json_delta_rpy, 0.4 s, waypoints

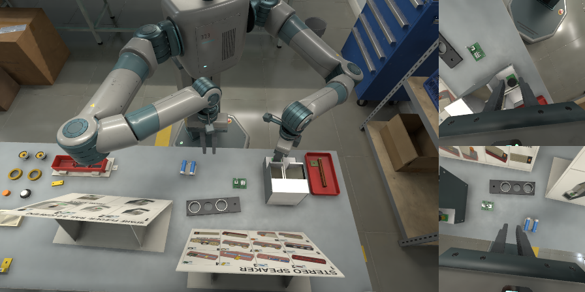R 434 -216 176, 14 -9 -99, -52 -85 0, 24. L 562 19 115, -1 0 -100, -60 80 1, 39. Base. Camera 823 -392 919, -45 25 -86, 50 87 0

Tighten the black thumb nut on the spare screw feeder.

{"right": {"position": {"x": 0.0, "y": 0.1, "z": 0.0}, "rotation": {"roll": -0.1, "pitch": -0.3, "yaw": 0.0}}, "left": {"position": {"x": 0.5, "y": 0.3, "z": 0.1}, "rotation": {"roll": -0.1, "pitch": -0.1, "yaw": 54.8}}, "base": {"forward": -0.5, "left": 0.4, "turn_left": 0.0}}
